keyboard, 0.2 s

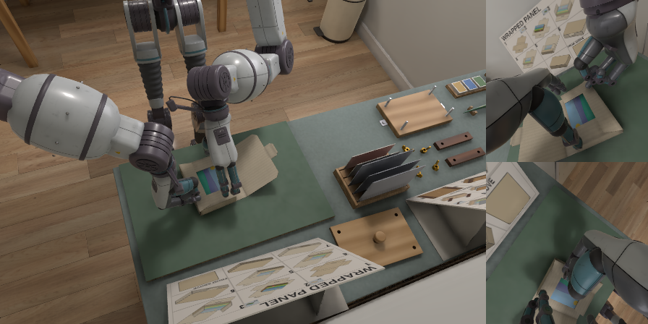R -57 879 398, 67 70 24, -64 71 -29, 0, tips 30 55 100, 26 61 154, 9 55 93. L 0 863 469, -1 100 -1, -43 0 90, 119, tips 22 12 152, 30 -126 154, 6 -129 154. Base. Camera 940, 7 86 50, 100 -8 0

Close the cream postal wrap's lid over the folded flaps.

R> f1 L> d26 r25 w10 k2 q1 j3 x6 index 0 1 0
